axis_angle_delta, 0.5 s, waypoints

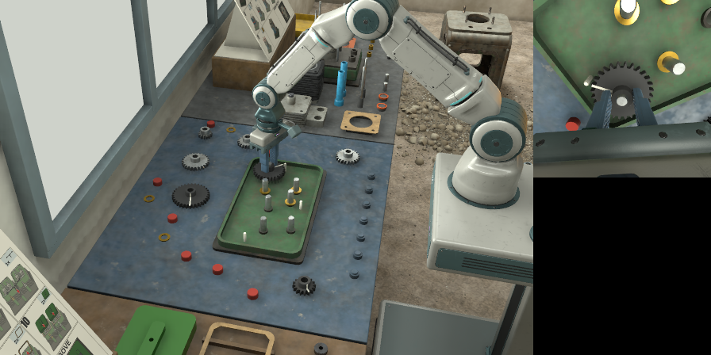R 601 -92 43, 0 0 -100, 39 92 0, 29. Base. Camera 282 1265 1039, 19 -78 -60, -97 -24 1

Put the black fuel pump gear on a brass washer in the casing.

position: 0.0 0.0 -0.6; rotation: -0.24 -0.97 0.01 0.5; gripper: 4.3
base: 0.0 0.0 0.0
